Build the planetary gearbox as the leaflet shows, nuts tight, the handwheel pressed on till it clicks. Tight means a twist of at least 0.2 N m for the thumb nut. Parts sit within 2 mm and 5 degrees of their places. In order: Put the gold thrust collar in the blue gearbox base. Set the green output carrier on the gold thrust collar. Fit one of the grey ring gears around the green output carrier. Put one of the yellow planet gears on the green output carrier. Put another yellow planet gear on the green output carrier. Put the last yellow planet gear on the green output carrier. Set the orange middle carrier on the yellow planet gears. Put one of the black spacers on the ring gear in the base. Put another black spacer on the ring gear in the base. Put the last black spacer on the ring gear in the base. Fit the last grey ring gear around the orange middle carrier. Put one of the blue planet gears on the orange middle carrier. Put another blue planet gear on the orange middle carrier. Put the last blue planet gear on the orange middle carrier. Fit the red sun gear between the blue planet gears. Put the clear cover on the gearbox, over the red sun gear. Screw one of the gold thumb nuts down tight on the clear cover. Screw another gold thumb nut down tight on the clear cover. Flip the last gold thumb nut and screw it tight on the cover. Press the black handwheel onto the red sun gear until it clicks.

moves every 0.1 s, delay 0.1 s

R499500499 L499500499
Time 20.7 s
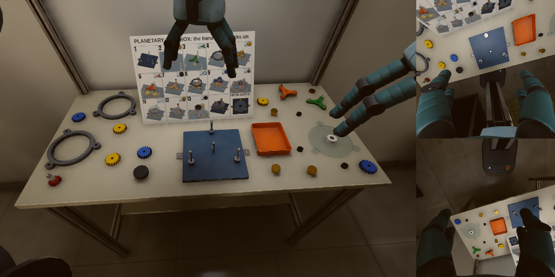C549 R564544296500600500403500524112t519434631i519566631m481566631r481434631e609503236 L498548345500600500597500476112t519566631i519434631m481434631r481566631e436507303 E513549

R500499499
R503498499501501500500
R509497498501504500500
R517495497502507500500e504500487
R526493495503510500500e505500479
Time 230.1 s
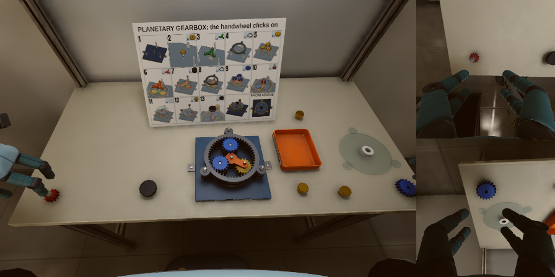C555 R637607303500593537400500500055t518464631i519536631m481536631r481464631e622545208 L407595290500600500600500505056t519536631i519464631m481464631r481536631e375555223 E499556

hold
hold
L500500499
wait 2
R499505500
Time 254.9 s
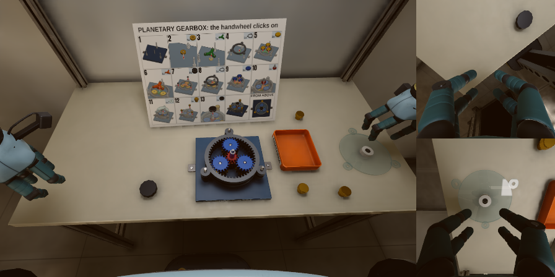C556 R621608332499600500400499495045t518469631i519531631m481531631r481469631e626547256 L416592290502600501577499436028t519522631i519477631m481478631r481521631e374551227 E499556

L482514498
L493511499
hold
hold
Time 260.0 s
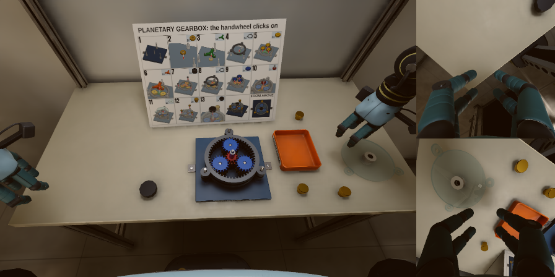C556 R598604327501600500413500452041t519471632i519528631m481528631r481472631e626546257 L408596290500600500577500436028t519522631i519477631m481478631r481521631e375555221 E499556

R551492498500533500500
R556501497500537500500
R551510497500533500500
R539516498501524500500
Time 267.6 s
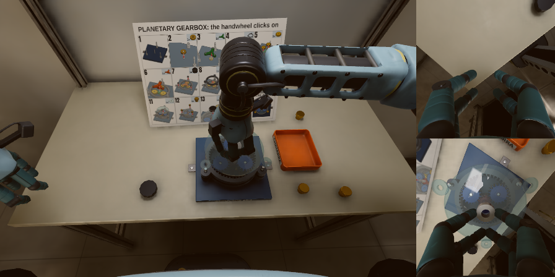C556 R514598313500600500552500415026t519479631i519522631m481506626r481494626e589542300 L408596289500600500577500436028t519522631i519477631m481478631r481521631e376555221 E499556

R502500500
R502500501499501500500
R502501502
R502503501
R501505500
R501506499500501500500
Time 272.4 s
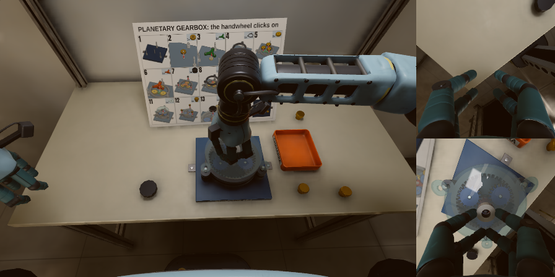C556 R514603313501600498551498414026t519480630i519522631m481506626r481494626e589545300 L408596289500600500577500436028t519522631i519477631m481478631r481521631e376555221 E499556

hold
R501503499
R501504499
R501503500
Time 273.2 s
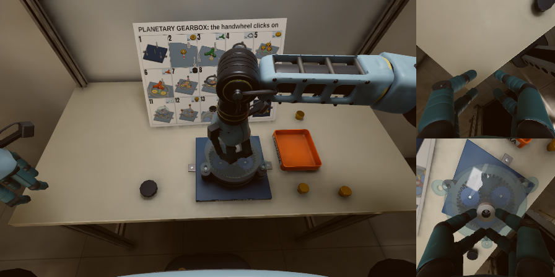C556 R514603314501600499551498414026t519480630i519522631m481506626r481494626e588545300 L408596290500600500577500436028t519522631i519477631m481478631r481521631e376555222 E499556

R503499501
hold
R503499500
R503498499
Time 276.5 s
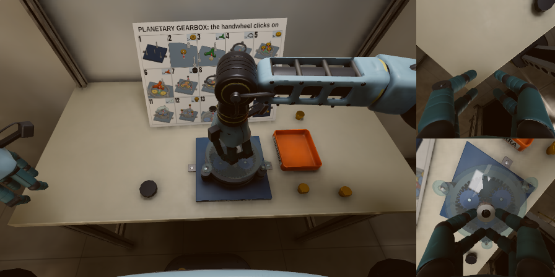C556 R515604314503600498552497415026t518480631i519522631m481506626r481494626e588545300 L408596289500600500577500436028t519522631i519477631m481478631r481521631e376555221 E499556

hold
hold
hold
R499499498501501501500
R499499497502502502500
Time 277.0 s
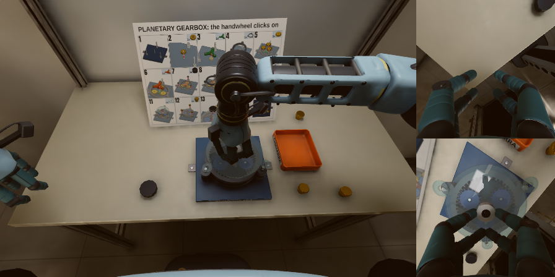C556 R515604314503600498552497415026t518480631i519522631m481506626r481494626e588545300 L408596289500600500577500436028t519522631i519477631m481478631r481521631e376555221 E499556

hold
R500501498
R501503499
R501505499
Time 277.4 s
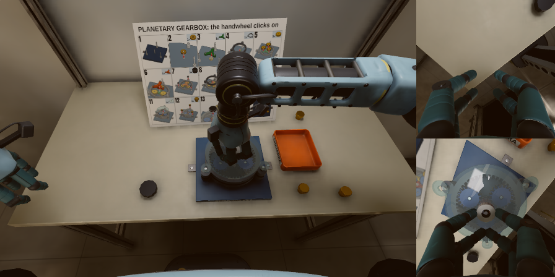C556 R514604314502600500550499414026t518480631i519522631m481506626r481494626e588545300 L408596289500600500577500436028t519522631i519477631m481478631r481521631e376555221 E499556

R501507499
R501507499
R501507499
R501507499
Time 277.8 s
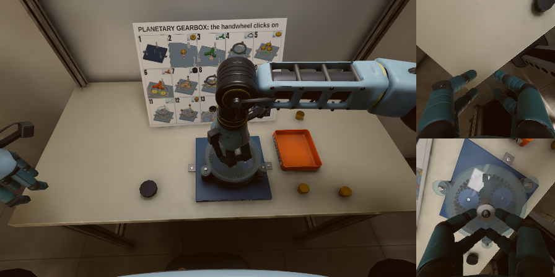C556 R514606314502600500550499414026t518480631i519522631m481506626r481494626e588546300 L408596289500600500577500436028t519522631i519477631m481478631r481521631e376555221 E499556

R501507499
R501506499
hold
hold
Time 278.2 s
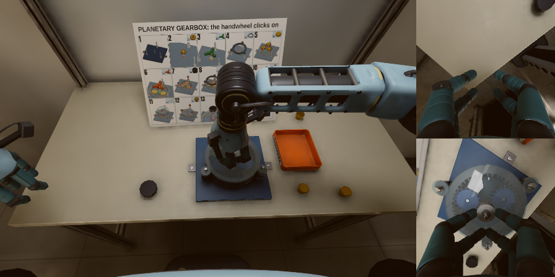C556 R514609314502600500550499414026t518480631i519522631m481506626r481494626e588547300 L408596289500600500577500436028t519522631i519477631m481478631r481521631e376555221 E499556

hold
R501500499t500511496i500481493m500497498
R501499499t500504499i500493498m500499499r500501499
R501498499t500499500i500501500m500501500r500499500
R501496499t500497500i500503500m500503500r500497500
R502491499t500495500i500505500m500504501r500495501
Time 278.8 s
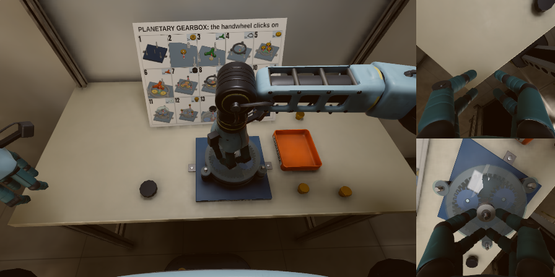C556 R514608314502600500550499414029t518478631i519524631m481507626r481493627e588547300 L408596290500600500577500436028t519522631i519477631m481478631r481521631e376555221 E499556

R505485501500499500500t500488499i500511499m500517503r500482503
R519483511500492500500t500491500i500509500m500519504r500481504
R535484522500483500500t500495500i500504500m500518504r500483504
R552487533500470500500m500511502r500489502
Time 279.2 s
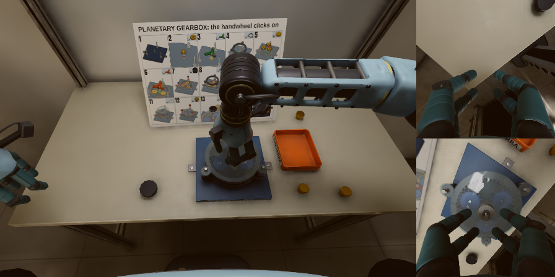C556 R517604316502600500554499416048t518468631i519532631m481522629r481478630e590546300 L408596289500600500577500436028t519522631i519477631m481478631r481521631e376555221 E499556

R561490539500460501500m500506501
R566493541500453501500i500499500r500496500
R567495542500450500500m500502500
R567497542501449500500
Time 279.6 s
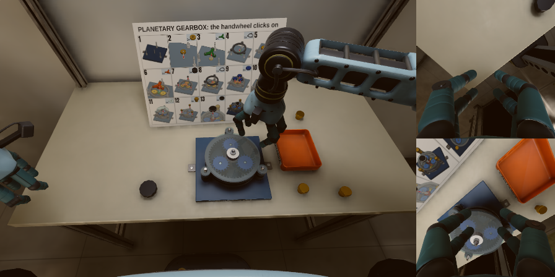C556 R535601328500600500584500446047t518469631i519532631m481530631r481470631e601545293 L408596289500600500577500436028t519522631i519477631m481478631r481521631e375555221 E499556

R568498543501449500500
R568499543501448500500
R568500543501449499500
R567502542501449499500e504499496
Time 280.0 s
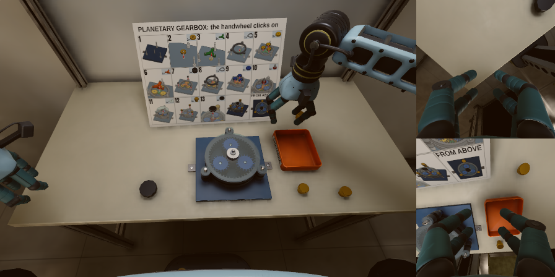C556 R557600342499600500600501501047t518469631i519532631m481531631r481469631e609545286 L408596289500600500577500436028t519522631i519477631m481478631r481521631e375555221 E499556

R564504540501452499500e501499500
R556507535501464499500e498501503
R546510528501478499500e496502505
R530513518
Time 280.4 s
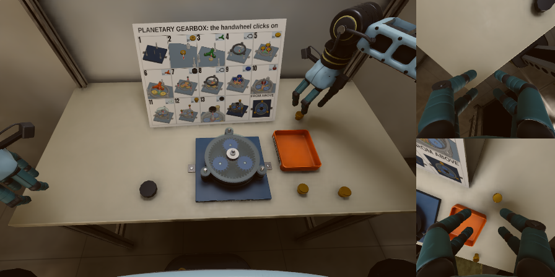C556 R577602355499600499588501548047t518469631i519532631m481531631r481469631e609545285 L408596289500600500577500436028t519522631i519477631m481478631r481521631e375555221 E499556

R515513509
R505510503
hold
hold
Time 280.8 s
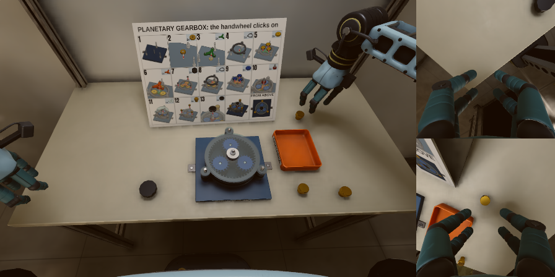C556 R582606358500600500585500552047t518469631i519532631m481531631r481469631e608546286 L408596289500600500577500436028t519522631i519477631m481478631r481521631e375555221 E499556

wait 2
R500500499
R499500499
hold
R499500499
hold
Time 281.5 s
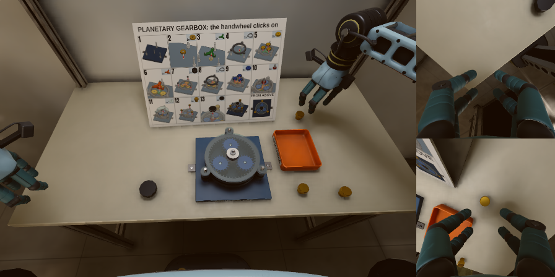C556 R582606358500600500585500552047t518469631i519532631m481531631r481469631e608546286 L408596289500600500577500436028t519522631i519477631m481478631r481521631e375555221 E499556

hold
R500505499t500501500i500499500
R499511499t500504499i500493498m500494499r500506499
R499523499t500504500i500496500m500497500r500503500
R498533499t500505499i500492499m500493499r500508499
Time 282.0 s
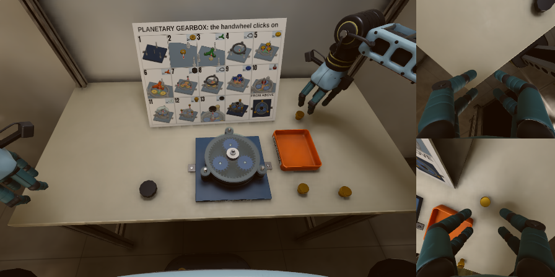C556 R582608358500600500585500552045t518470631i519530631m481530631r481470631e608547287 L408596289500600500577500436028t519522631i519477631m481478631r481521631e375555221 E499556

R499537499t500500501i500500501m500501500r500500501
R499535499t500500501m500501501
R500526499t500499501m500502501r500498501
R500518499i500501500r500499500
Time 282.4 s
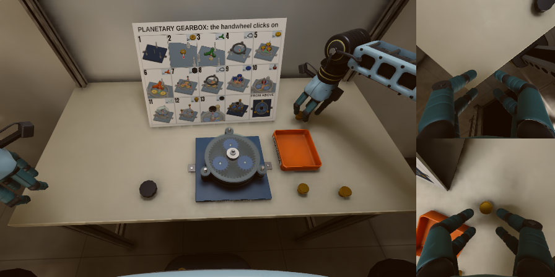C556 R581618358500600500585500552038t518472631i519526631m481527630r481473631e607551287 L408596289500600500577500436028t519522631i519477631m481478631r481521631e375555221 E499556

R501510499
hold
R500502499
hold
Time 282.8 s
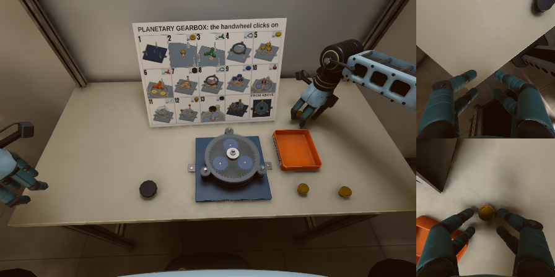C556 R581623358500600500585500552039t518472632i519527631m481528631r481473631e606553288 L408596289500600500577500436028t519522631i519477631m481478631r481521631e375555221 E499556

R500500499
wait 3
R501500499
R502500498500500501500
hold
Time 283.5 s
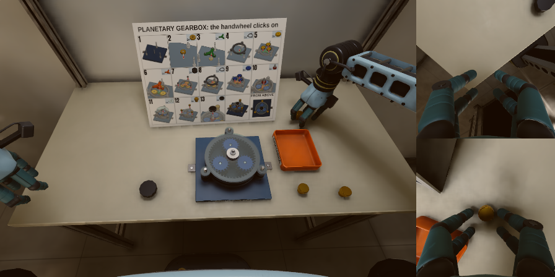C556 R581624358500600500585500552039t518472632i519527631m481528631r481473631e606553288 L408596289500600500577500436028t519522631i519477631m481478631r481521631e375555221 E499556

hold
hold
hold
Rt500513500i500488500m500488500r500512500
hold
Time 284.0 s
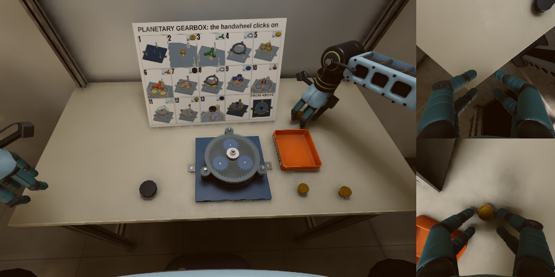C556 R582624358499600500585501552038t518472632i519527631m481528631r481473631e607553287 L408596289500600500577500436028t519522631i519477631m481478631r481521631e375555221 E499556

Rt500513499i500488500m500488500r500512500
Rt500501499i500499500m500495500r500505500
Rm500495500r500505500
Rt500506498i500492497m500496498r500504498
